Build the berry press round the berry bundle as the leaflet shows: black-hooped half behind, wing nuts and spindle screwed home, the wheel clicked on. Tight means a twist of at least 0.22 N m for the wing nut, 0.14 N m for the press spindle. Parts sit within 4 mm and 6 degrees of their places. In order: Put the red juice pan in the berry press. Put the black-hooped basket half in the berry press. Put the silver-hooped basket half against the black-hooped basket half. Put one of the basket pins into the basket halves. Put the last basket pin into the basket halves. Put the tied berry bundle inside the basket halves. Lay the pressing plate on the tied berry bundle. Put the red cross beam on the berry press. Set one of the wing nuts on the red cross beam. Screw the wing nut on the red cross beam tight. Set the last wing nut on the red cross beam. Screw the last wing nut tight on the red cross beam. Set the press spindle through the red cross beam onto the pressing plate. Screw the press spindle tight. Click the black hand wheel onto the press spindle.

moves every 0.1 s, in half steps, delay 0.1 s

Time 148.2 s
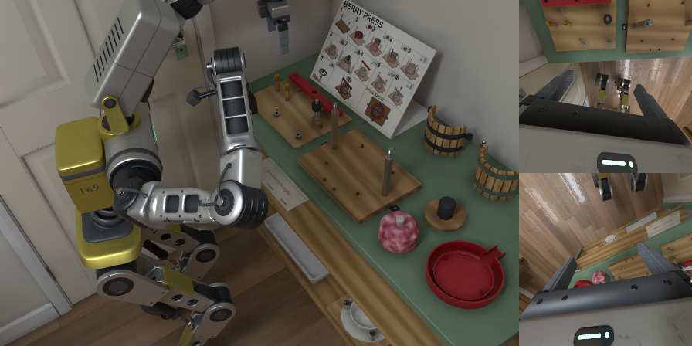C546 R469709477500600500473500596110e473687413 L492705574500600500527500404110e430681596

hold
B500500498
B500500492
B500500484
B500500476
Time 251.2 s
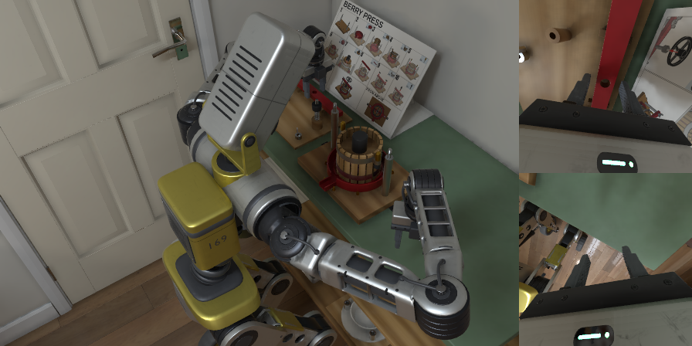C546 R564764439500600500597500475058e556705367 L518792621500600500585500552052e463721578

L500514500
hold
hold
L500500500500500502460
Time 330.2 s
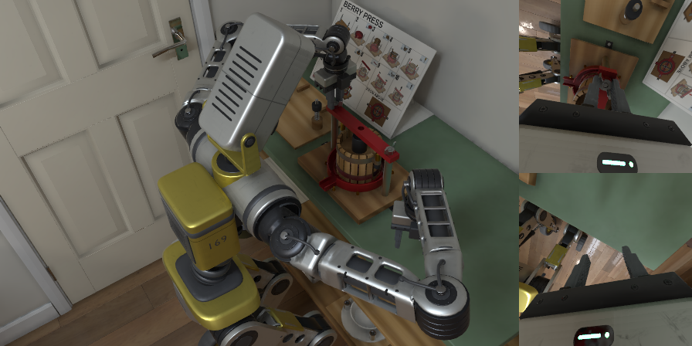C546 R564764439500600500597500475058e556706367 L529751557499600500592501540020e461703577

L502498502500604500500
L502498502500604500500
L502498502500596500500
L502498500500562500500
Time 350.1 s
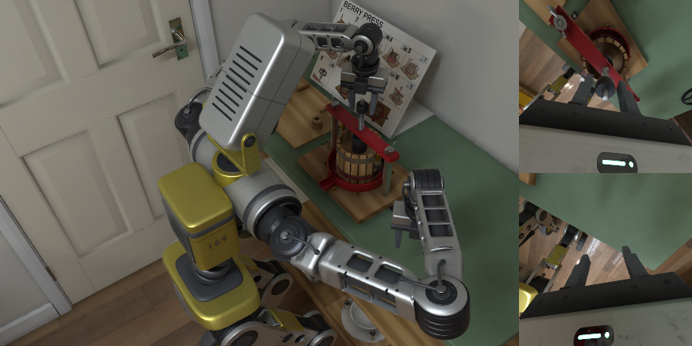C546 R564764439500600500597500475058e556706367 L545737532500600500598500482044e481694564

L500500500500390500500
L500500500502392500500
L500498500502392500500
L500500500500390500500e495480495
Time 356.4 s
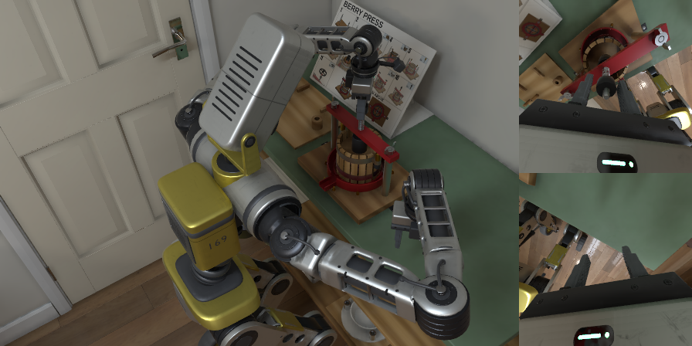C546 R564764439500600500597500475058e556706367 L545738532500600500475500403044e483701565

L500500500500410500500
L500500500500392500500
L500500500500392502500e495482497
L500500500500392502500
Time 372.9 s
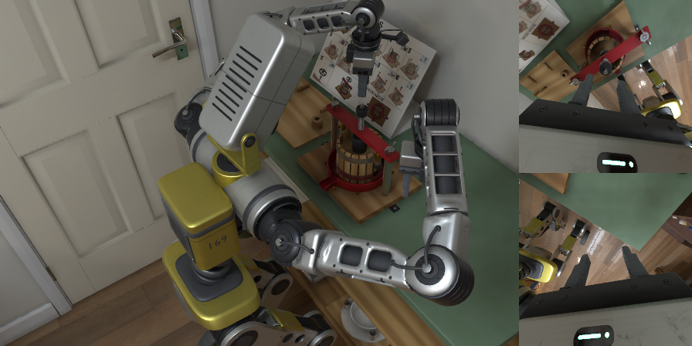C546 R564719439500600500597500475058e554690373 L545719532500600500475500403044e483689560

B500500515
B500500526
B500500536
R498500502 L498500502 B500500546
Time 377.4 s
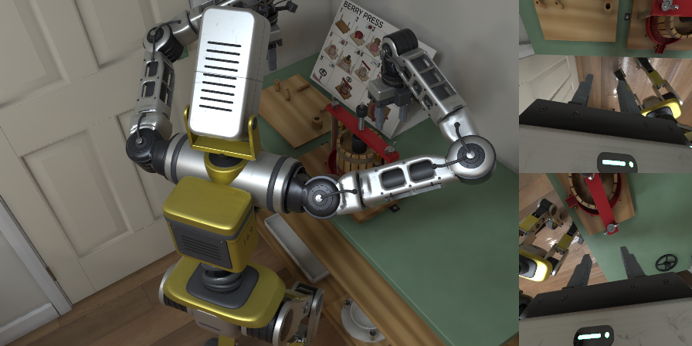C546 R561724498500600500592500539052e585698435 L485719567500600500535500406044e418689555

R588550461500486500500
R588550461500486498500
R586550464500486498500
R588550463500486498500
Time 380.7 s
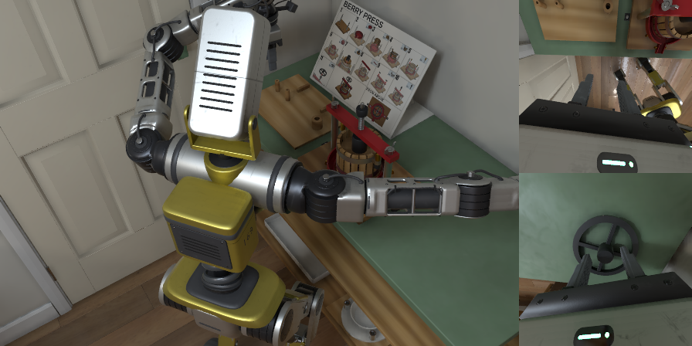C546 R657794458500600499559500580052e589723442 L485719567500600500535500406044e418689555

R500504500
hold
R500500500500500500460
R500500500500500500460
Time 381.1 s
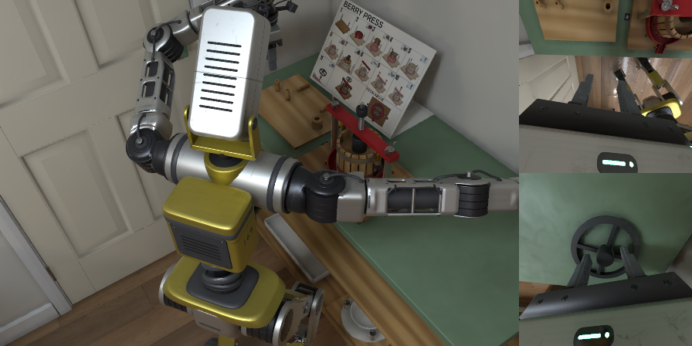C546 R657795458500600500559500580052e588724442 L485719567500600500535500406044e418689555

R500500500500500500460
R500500500500500500490
R500500500500500500490
R500500500500500500490
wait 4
R500484500
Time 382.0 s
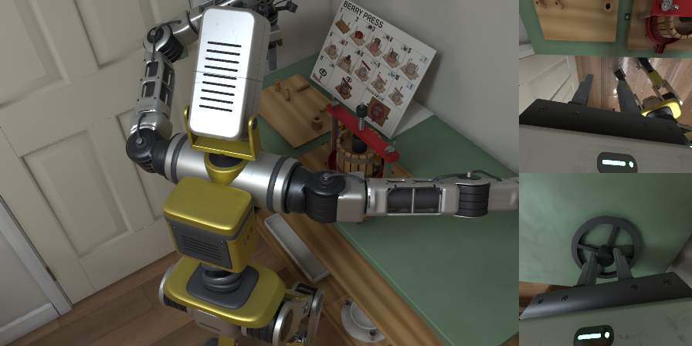C546 R657795458500600500559500580029e588724442 L485719567500600500535500406044e418689555

R500464500
R500444498
R500434498
R500446500
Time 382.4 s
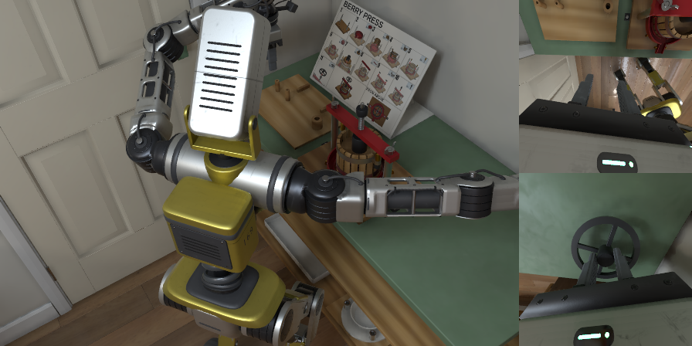C546 R657784458500600500559500580029e589718438 L485719567500600500535500406044e418689555

R500466500
R500484500
hold
hold
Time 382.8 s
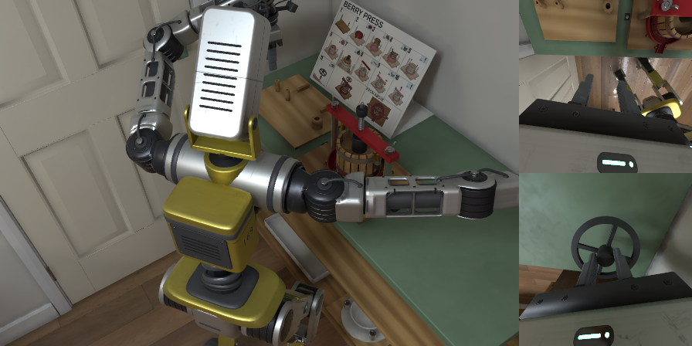C546 R657780458500600500559500580029e588717437 L485719567500600500535500406044e418689555

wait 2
R490490509500494500500
R475478516500488500500
R455462527500480500500
R439450539500472500500
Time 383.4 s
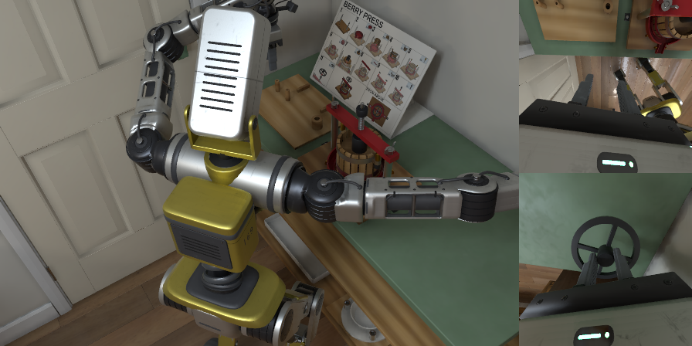C546 R653777460500600499554500584029e587715429 L485719567500600500535500406044e418689555

R431442547500468500500
R427440548500466502500
R425438548500464502500
R425436548500464502500
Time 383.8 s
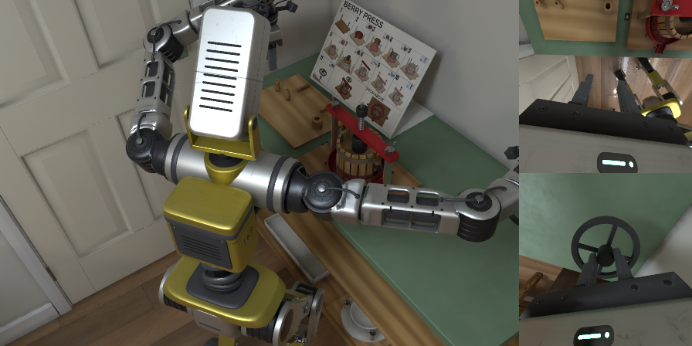C546 R639765470501600500532500595029e585716421 L485719567500600500535500406044e418689555

R427436548500466502500
R427438548500466502500
R427438548500464502500
R425438548500464502500
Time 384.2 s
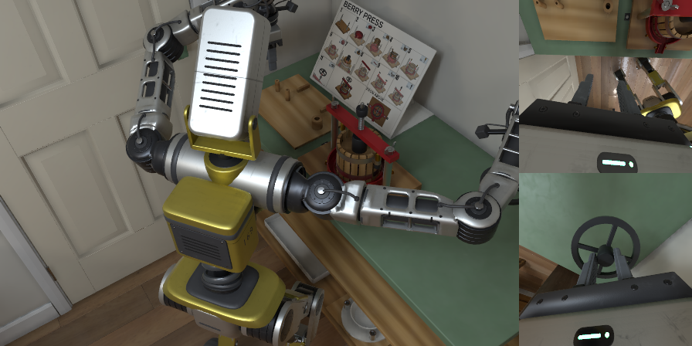C546 R623751480501600500507500600029e586714421 L485719567500600500535500406044e418689555

R425438550498464502500e504472528
R425438550498464502500e502462528
R425440550500464502500
R425444550500466500500
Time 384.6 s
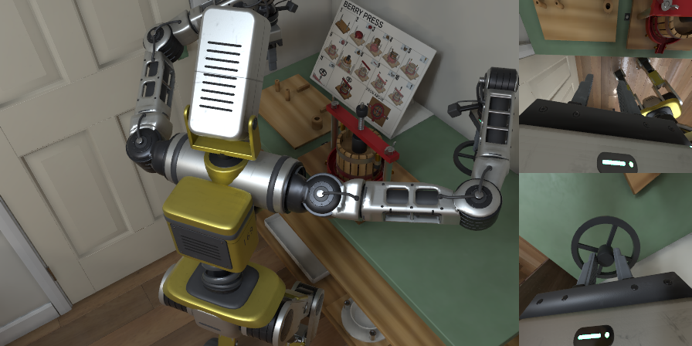C546 R607738490500600500480500598029e586707427 L485719567500600500535500406044e418689555

R422450553500464500500
R418456554500464502500
R414466555500464502500
R412474555500466500500
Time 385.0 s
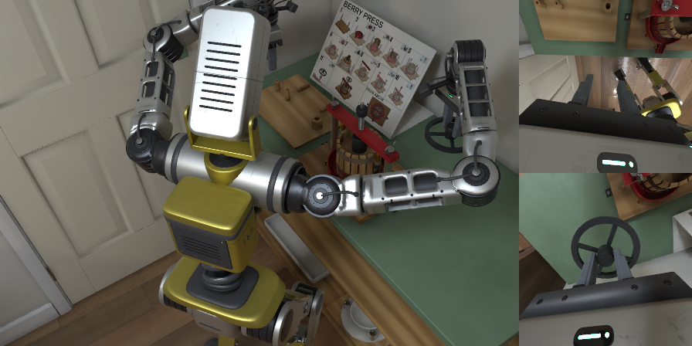C546 R590728502500600500455500589029e586700437 L485719567500600500535500406044e418689555

R413480557500466500500
R413482557500464502500e487460558
R413482559500464502500e481458560
R413480557500466500500
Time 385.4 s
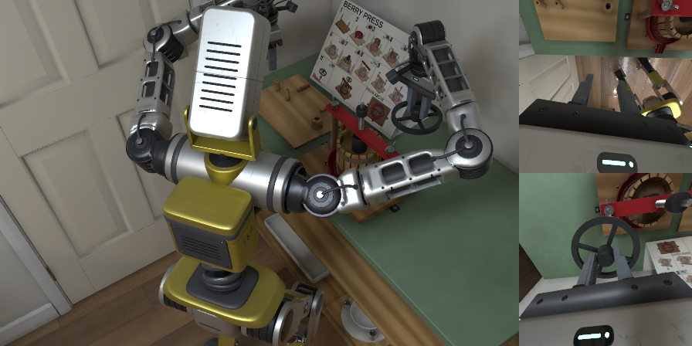C546 R571723514500600500433500574029e583692450 L485719567500600500535500406044e418689555

R411482557500466500500
R412484555500466502500
R423494548502470502500
R440506541502476500500e477484544
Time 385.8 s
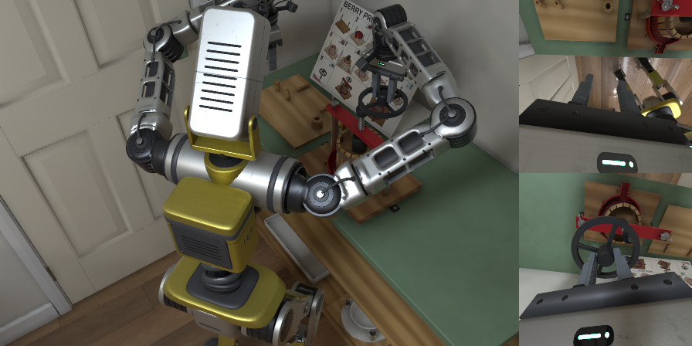C546 R552720527500600499417500555029e578686464 L485719567500600500535500406044e418689555

R465514525500484500500
R486516509
R498514502
hold
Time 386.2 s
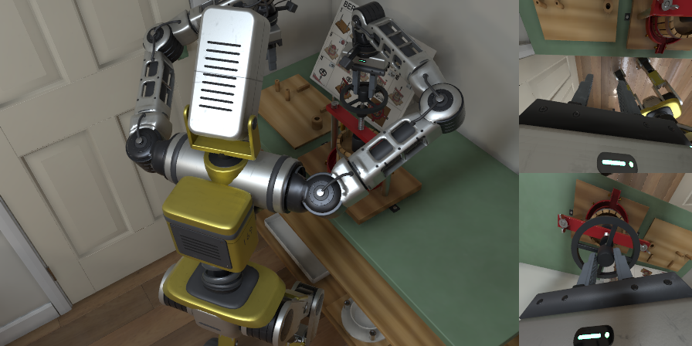C546 R546723531500600499412500547029e576685468 L485719567500600500535500406044e418689555

hold
hold
hold
R498508500500498500500
R496516501
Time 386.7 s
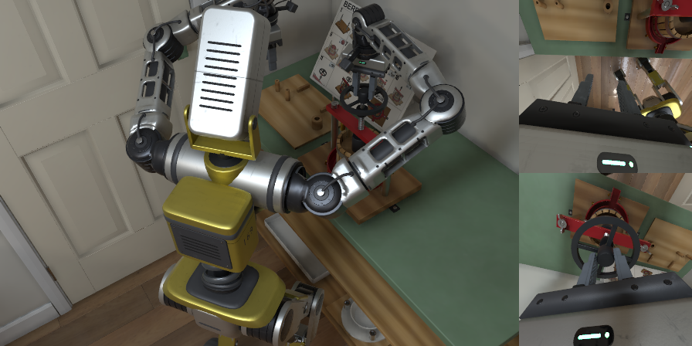C546 R546724531500600500411500546029e576686468 L485719567500600500535500406044e418689555

R498520500
R500520500
R500520500
R500518500
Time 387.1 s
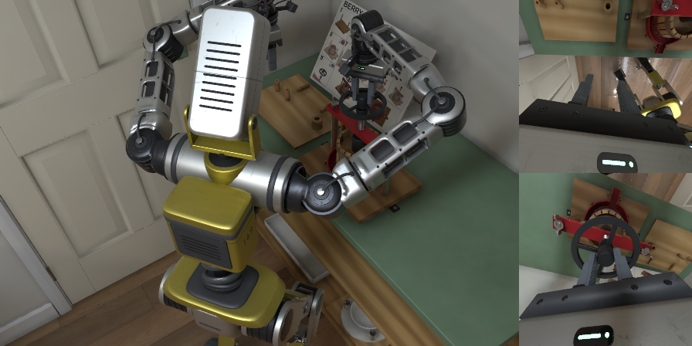C546 R545729531500600500411500546029e577688468 L485719567500600500535500406044e418689555

R500510500
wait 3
R500504500
R500508500
R500512500
R500516500
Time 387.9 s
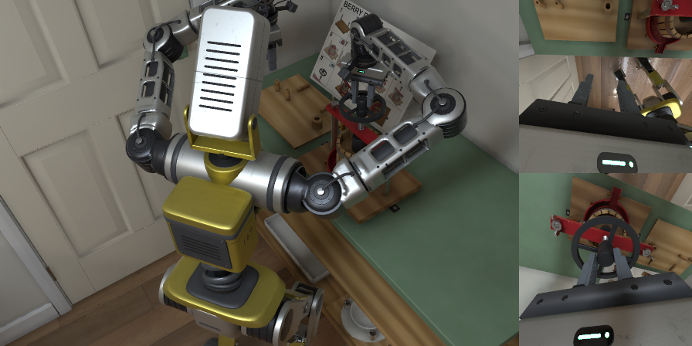C546 R545730531500600500411500546029e577688468 L485719567500600500535500406044e418689555

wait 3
R500514500
R500510500
R500506500
R500502500
R500498500
R500496500
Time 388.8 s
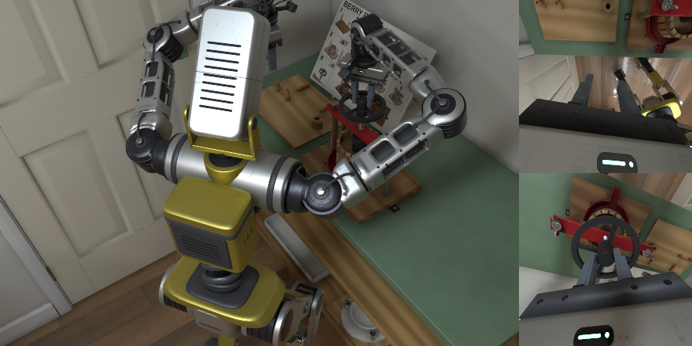C546 R545730531500600500411500546029e577688468 L485719567500600500535500406044e418689555

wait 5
R500498500
R500502500500500500523
hold
hold
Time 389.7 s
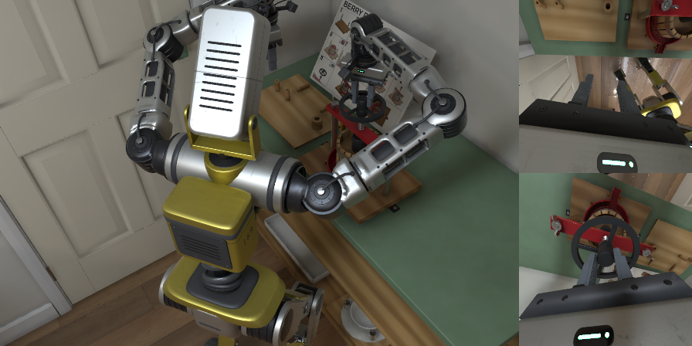C546 R545730531500600500411500546047e577688469 L485719567500600500535500406044e418689555

hold
hold
hold
R500488500
R502474498
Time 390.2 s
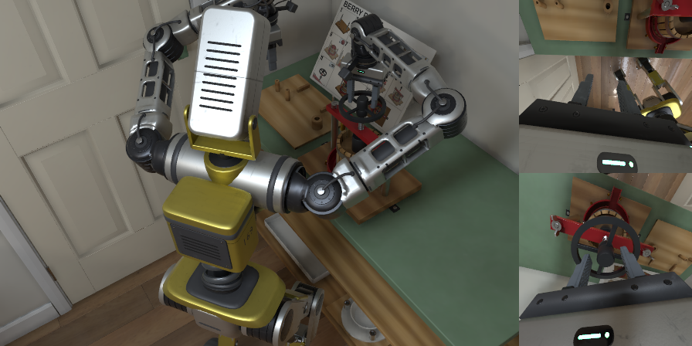C546 R545729531500600499411500546052e577688469 L485719567500600500535500406044e418689555

R503452487e495478487
R510442471
R517452447
R522474427
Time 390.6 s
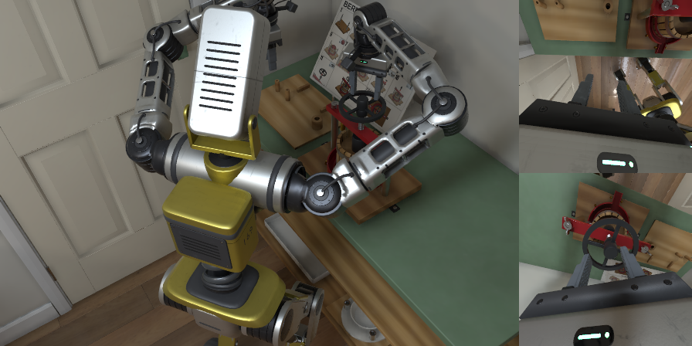C546 R547719525500600500411500546052e578685463 L485719567500600500535500406044e418689555

R520486428
R517490441
R511494460
R507498476
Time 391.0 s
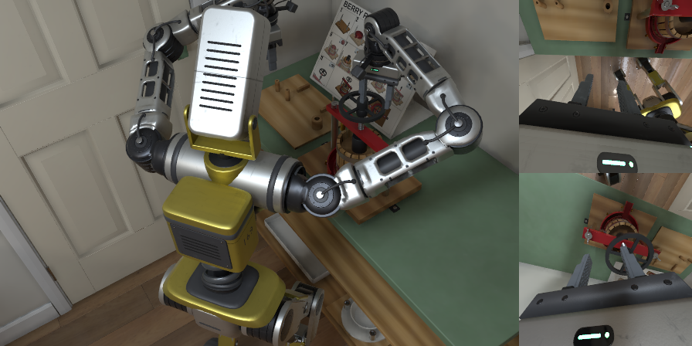C546 R551717512500600500411500546052e581688453 L485719567500600500535500406044e418689555

hold
hold
R500500500
hold
R502500498
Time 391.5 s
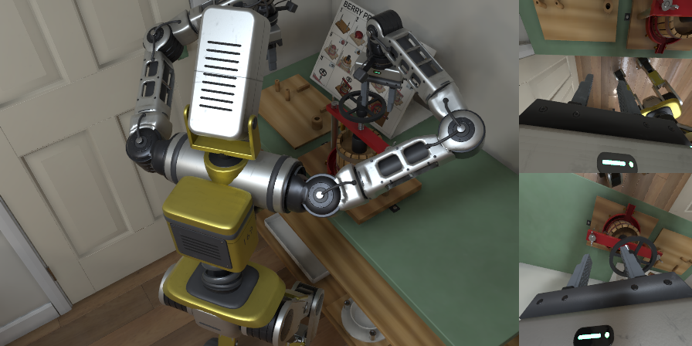C546 R551716511500600500411500546052e582688452 L485719567500600500535500406044e418689555

R508500488
R517498474
R533498447e510518446
R545500428e514530427
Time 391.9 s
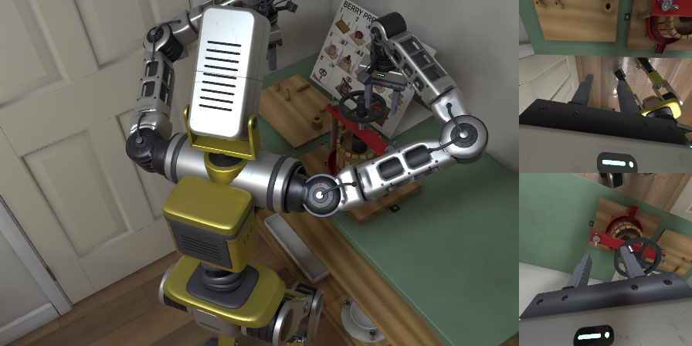C546 R555716505500600500411500546052e583690445 L485719567500600500535500406044e418689555

R547500426e509528424
R541500435e500514426
R529500454e493502444
R517500474e494500466
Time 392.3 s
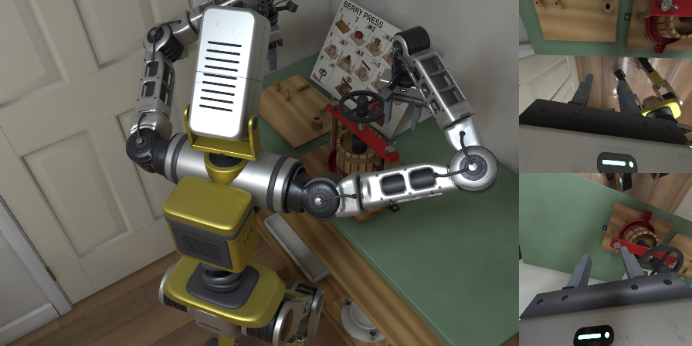C546 R563716491500600500411500546052e584694430 L485719567500600500535500406044e418689555

R508500490e497498486
hold
hold
hold
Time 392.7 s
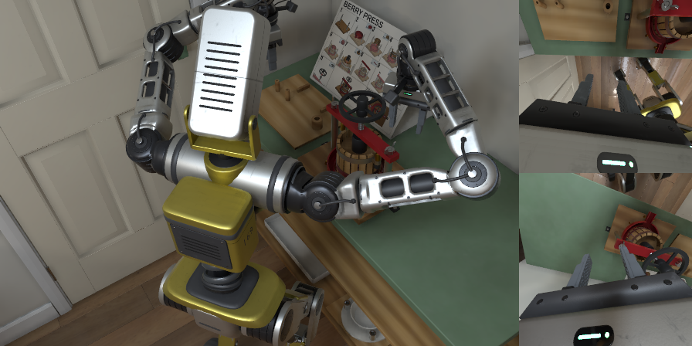C546 R564716490500600500411500546052e583694429 L485719567500600500535500406044e418689555

hold
hold
hold
hold
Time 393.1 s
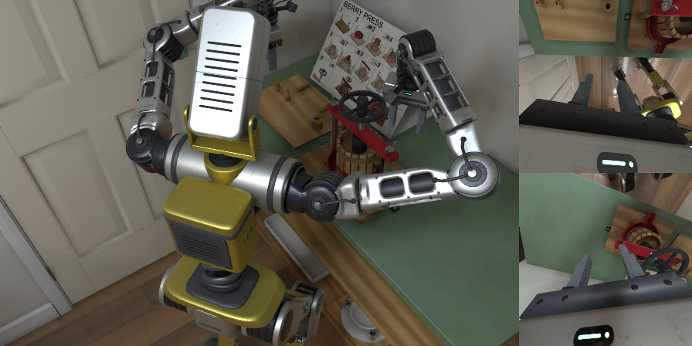C546 R564716490500600500411500546052e583694429 L485719567500600500535500406044e418689555

hold
hold
hold
hold
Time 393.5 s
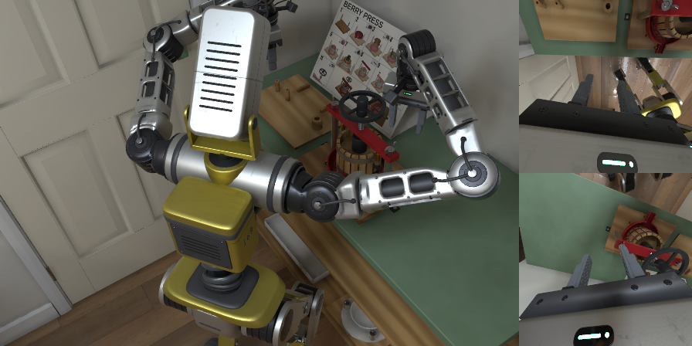C546 R564716490500600500411500546052e583694429 L485719567500600500535500406044e418689555

done
